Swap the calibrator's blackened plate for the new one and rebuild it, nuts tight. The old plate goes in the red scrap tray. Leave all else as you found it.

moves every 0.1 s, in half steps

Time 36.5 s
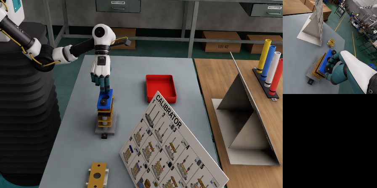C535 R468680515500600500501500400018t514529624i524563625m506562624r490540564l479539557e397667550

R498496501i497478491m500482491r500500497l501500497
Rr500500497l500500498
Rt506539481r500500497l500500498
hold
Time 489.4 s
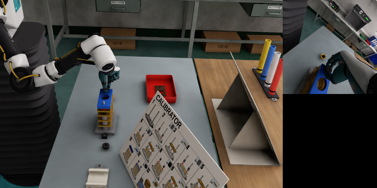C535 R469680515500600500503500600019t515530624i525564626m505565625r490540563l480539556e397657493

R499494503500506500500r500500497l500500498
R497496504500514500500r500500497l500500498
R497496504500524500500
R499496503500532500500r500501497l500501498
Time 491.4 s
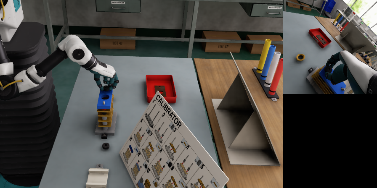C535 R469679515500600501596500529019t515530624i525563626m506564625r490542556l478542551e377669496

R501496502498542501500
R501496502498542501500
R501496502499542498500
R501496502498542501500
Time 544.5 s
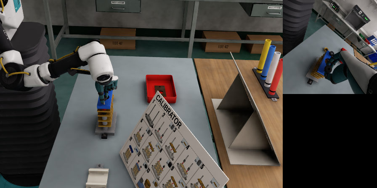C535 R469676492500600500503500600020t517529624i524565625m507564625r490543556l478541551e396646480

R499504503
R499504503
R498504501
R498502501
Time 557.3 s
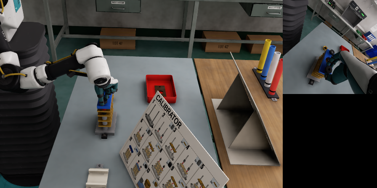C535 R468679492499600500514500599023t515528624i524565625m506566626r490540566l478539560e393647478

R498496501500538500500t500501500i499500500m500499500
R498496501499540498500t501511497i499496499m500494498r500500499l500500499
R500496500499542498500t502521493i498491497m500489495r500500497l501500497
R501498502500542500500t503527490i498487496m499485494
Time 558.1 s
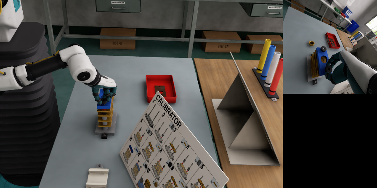C535 R468679492500600500564500577019t515531624i524564625m506565625r490540561l480539555e377642467

R500496500500540500500r500500497l500500498
R500496500500542500500
R499496503499542498500r500501498l500501498
R501496502500542500500
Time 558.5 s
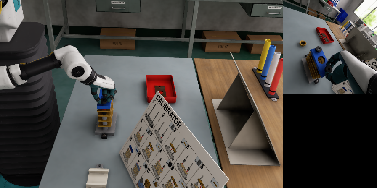C535 R468679492500600500583500556019t515531624i524564625m506565625r490541558l479540552e372640464

R501496502500542500500
R501496502500540500500r499501499l500501499
R500496500498542501500
R500496500498542501500
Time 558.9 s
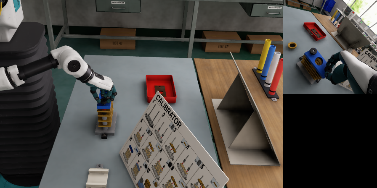C535 R468679492500600501595500530019t516531624i525564625m506565625r490542557l478541551e369643465

R500496500498542501500r500501499
R500496500499540498500
R499496498500542500500
R499498498498542501500
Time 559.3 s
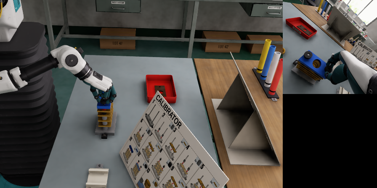C535 R468679492500600501600500503018t516531624i525564625m506564625r490542556l478541551e368650471

R500498500498542501500
R500496500498542501500
R500496500498542501500
R500496500498542501500
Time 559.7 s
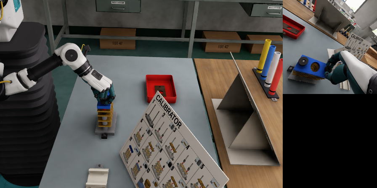C535 R469679492501600501597500475019t516530624i525564625m506564625r490542556l478541551e371661483

R500496500498540501500
R499498498498542501500
R497498499498542501500t500526491m500488495r500501499
R497498499499542503500
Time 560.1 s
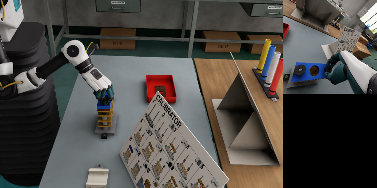C535 R469679492501600501586499449019t516530624i525564625m506564625r490543556l478541551e376669496

R499498498499542503500
R499498498499542503500
R497496499498542501500
R497498499498540501500
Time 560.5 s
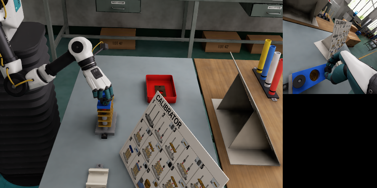C535 R469679492501600501569500427019t515529624i525563625m506563625r490543556l478541551e382672508

R496498497498540501500
R496498497499542503500
R496498497499542503500t501528489i497489496
R497498499499542503500
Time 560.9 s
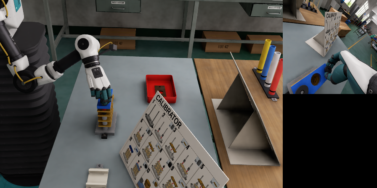C535 R469679492501600501546500411019t515529624i524563624m506563625r490543556l478541551e388673516

R497498499498540501500
R497498499498536501500
R496498500498532501500
R496498497499524503500
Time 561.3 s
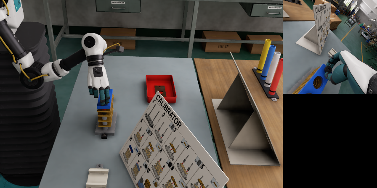C535 R469679492501600500523500403019t515529624i524563624m506563625r490543556l478541551e393671522

R496498497501516502500
R496498497501508502500
hold
hold
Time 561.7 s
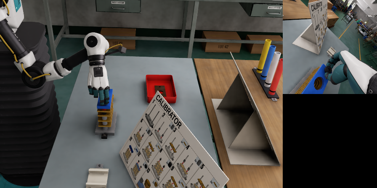C535 R469679492501600500518500402019t514529624i524562624m506563625r490543556l478541551e395670522

R496498500498492501500t502522493i499492498m500492497
R496498500498482501500t500507498i500497499m500497499
R496498500500466500500t500499500i500501500m500501500
R496498500501452502500t499497500i499503500m500503500
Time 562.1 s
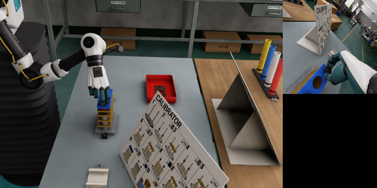C535 R469679492501600500532500405022t516526625i524563625m506564625r490543556l478541551e392671521

R496498500501438502500t499496500i499505500m500506500
R496498502498430501500t499491499i500512500m500511500r500498504l500500503
R497498504500424500500t499491499i500509500l500499503
R498496505500426500500t500495500i500506501r500498507l501498506
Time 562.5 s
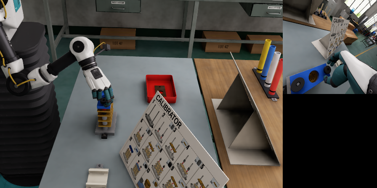C535 R469679491500600500571500429042t514517624i523574625m506574625r490541559l478541554e384673510

R497496504500426500500t500500501l500498504
R499498503500426500500r500500504l500500503
R499498503501424502500r500500502l500500502
R498498505503426501500r500500502
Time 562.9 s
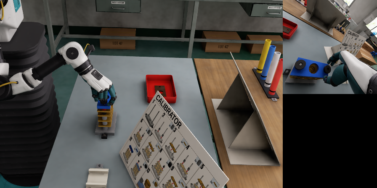C535 R469679491500600499596500472042t514518625i523575626m506575625r490540564l478540558e374666489

R498496505503426501500r500500502
R498498505502426499500l500500501
R500496504502426499500
R499498503502426499500
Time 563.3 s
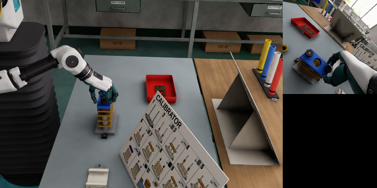C535 R468679492500600500598500520042t514518625i523575626m506575625r490541566l478539559e368649470

R501496502502426499500
R501498502500426500500
R502496504501426502500
R501498502501426502500
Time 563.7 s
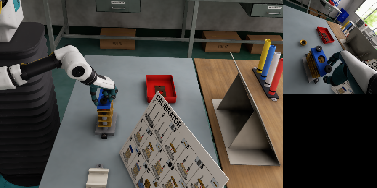C535 R468679492500600499577501564042t514518625i523575626m506575625r490541566l478539559e372641465

R501498502502428499500
R499498503502426499500
R499496503500426500500
R500496504500428500500
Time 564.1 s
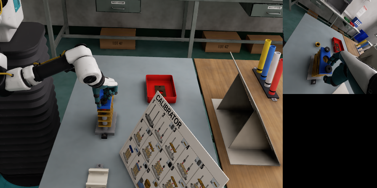C535 R468679492500600500537500593042t514518625i523575626m506575625r490541566l478539559e383645471

R499496503500434500500
R499496503500444500500
R498496501498458501500
R496496502498474501500
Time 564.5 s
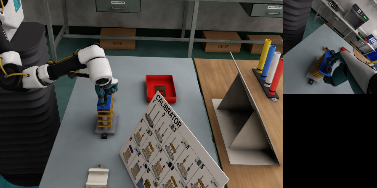C535 R469679492500600500503500600042t514518625i523575626m506575625r490541566l478539559e395647480

R496496502498486501500
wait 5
R497498504
hold
hold
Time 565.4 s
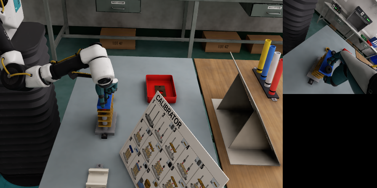C535 R469679492500600500499500600042t514518625i523575626m506575625r490541566l478539559e397648481

hold
Rt500507500i500494500m500496501
R498496501
Rt500507499i500494499m500496500
Rt500506500i500494500m500494500
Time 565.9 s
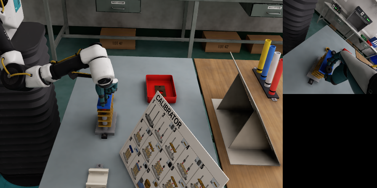C535 R469679492500600500499500600029t515526625i523568625m506571625r490541566l478539559e397648481

R499496503t500505500m500494500
Rt500504500i500496500m500495500
Rt500500499i500500499m500494500
Rt501507498i500496499m500497499
R498496501t502518495i499491498m500493497r500500498l501500498
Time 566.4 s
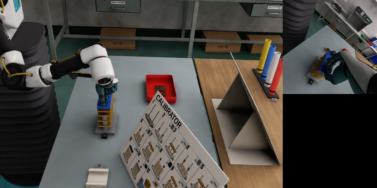C535 R469679492500600500499500600022t515528624i524565625m506565626r490541566l478539559e397648482

Rt503527491i498487496m499489494r500500497
Rt502521493i498490497m499491496l501500497
Ri498489497m500490496r500500497
R499496503500504500500t502522493i498488497m500489496r500500497l500500498
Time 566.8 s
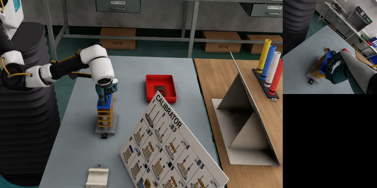C535 R469679492500600500499500600020t515530624i524565625m506565625r490540562l479540556e397648481

R499496503500508500500l500500498
R499496503500514500500r500500497l500500498
R499496503500524500500t502523492i498488496l500501498
R499496503500532500500t501521493i499489497m500490496r500501497l500501498
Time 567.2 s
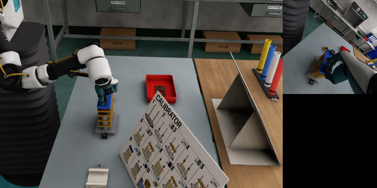C535 R468679492499600500511500599020t515530624i524564626m506565625r490540559l479540553e394647479

R498496501499538498500t501520493l500501498
R498496501499540498500i499490497r500501498l500501498
R499496503500542500500
R501496502500542500500t502522492i497489496m499488495r499501499l500501499
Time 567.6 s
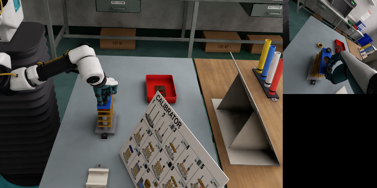C535 R468679492499600500537500593020t515530624i525563626m507566625r490541557l479541551e386646473

R501496502500542500500t502521493i498490497m499490496r499501499
R501496502499540498500m499489496
R501496502499540498500t502524491i498488496m500488495r500501499
R501496502499542498500t502522493i497489497m500489496
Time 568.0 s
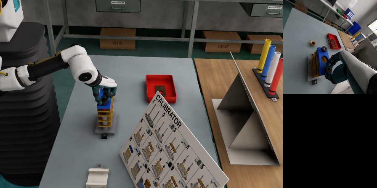C535 R468679492500600500561500579019t515530624i525563625m506565625r490543556l478542551e378643468

R501496502500542500500t502520494i498491497m500490496
R500496500500542500500t502522492i498489496m499489495
R500496500500542500500t503525491i498487496m499488495
R498496501499542498500t502523492i497489496
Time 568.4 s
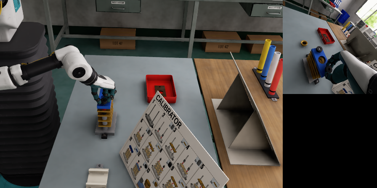C535 R468679492499600501581500559019t515530624i525563625m506565625r490543556l478542551e372641465

R498496501499540498500t502525491i497488496
R500496500500540500500t502523492i498489496
R500496500500542500500t502525491i498487496m500487495
R500496500498542501500t502527489i498486495m500486494
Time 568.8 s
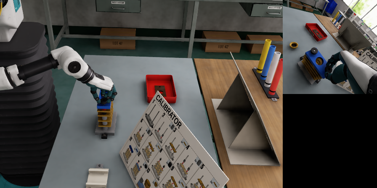C535 R468679492500600501594499534019t515530624i524564625m506565625r490543556l478542551e369642465

R500498500498542501500
R500498500498542501500
R500496500498542501500t502527490
R500496500498542501500
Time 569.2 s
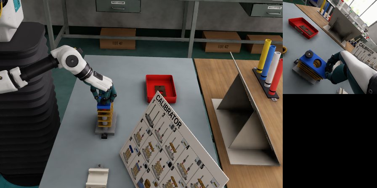C535 R468679492500600501600500507019t515530624i525563625m507566625r490543556l478542551e368650471

R499496498498542501500
R499496498498542501500
R499498498498542501500
R499498498498542501500
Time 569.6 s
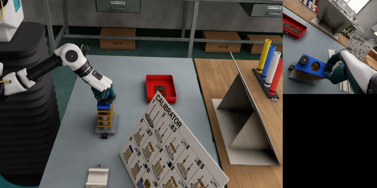C535 R469679492500600501598500479019t516530624i525563625m507565625r490543556l478542551e371660481

R499496498498542501500
R499496498498542501500
R499498498498542501500
R497498499498542501500
